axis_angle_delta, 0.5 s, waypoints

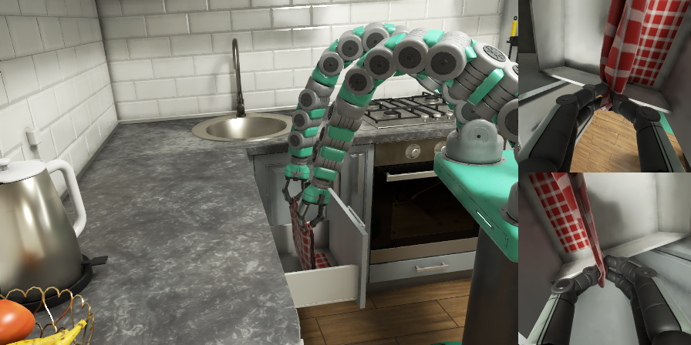R 636 -319 669, 17 4 -99, 99 -2 17, 0, tips 0 -7 147, 12 6 147, -12 5 148. L 588 -109 669, 30 8 -95, -89 -34 -31, 0, tips 0 9 146, 12 -4 148, -12 -5 147. Camera 598 1085 1324, 11 -93 -36, -99 -9 -6

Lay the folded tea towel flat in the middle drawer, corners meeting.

right position: 13.8 3.3 -14.7; rotation: 0.15 -0.98 0.15 11.3; thumb: 0.0 1.5 -0.7; index: 0.0 -1.0 -0.4; middle: 0.0 -1.3 -0.6
left position: 13.8 3.4 -14.7; rotation: 0.32 -0.89 -0.31 9.4; gripper: 0.0; thumb: 0.0 -1.3 -0.6; index: 0.0 1.1 -0.5; middle: 0.0 0.9 -0.4
